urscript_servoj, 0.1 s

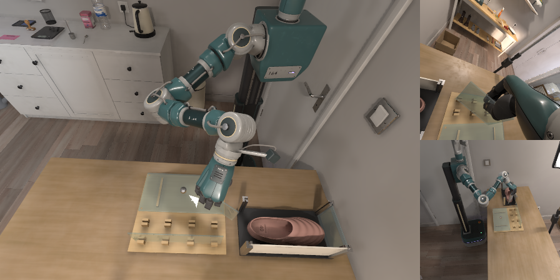R joints 40 55 -32 116 35 -102 63, 527 -302 272, -4 -3 -100, 85 -53 -2, 0, tips 17 40 124, 22 53 126, 5 51 125, -12 50 121, -27 49 109. Torso joints 796. Base. Camera 738 -377 802, -62 13 -77, 14 99 5
servoj([0.7023, 0.9595, -0.5509, 2.0183, 0.6046, -1.7775, 1.0935])
rq_move(255)
set_thumb([0.017, 0.040, 0.124])
set_index([0.022, 0.053, 0.126])
set_middle([0.005, 0.051, 0.125])
set_ring([-0.012, 0.050, 0.121])
set_little([-0.027, 0.049, 0.109])
set_torso([0.796])
set_base([0.000, 0.000, 0.0000])

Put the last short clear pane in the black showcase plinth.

servoj([0.7865, 0.8409, -0.6300, 1.9695, 0.4962, -1.9741, 1.2492])
set_thumb([0.019, 0.076, 0.103])
set_index([0.019, 0.029, 0.114])
set_middle([0.005, 0.044, 0.121])
set_ring([-0.012, 0.047, 0.119])
set_little([-0.026, 0.049, 0.108])
